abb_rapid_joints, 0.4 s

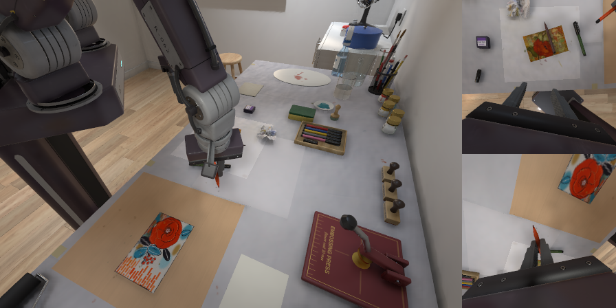R joints 43 47 109 25 37 -146, 340 -359 79, 5 31 -95, -99 15 -1, 9. L joints -34 31 123 15 17 -40, 346 -28 129, 9 -15 -98, -86 -50 0, 60. Torso joints 655. Camera 257 -728 482, 24 70 -68, 94 -34 -2
T_ROB_R: MoveAbsJ [43.4,46.7,109.0,25.3,37.3,-146.5], vmax, fine, tool0;
T_ROB_R: g_MoveTo 8.8;
T_ROB_L: MoveAbsJ [-33.7,31.2,123.3,15.4,16.9,-40.4], vmax, fine, tool0;
T_ROB_L: g_MoveTo 59.9;
Set_torso [655.0];

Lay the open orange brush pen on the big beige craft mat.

T_ROB_R: MoveAbsJ [59.1,49.4,105.3,26.9,39.1,-145.6], vmax, fine, tool0;
T_ROB_R: g_MoveTo 0.5;
T_ROB_L: MoveAbsJ [-33.7,31.2,123.2,15.2,17.0,-40.3], vmax, fine, tool0;
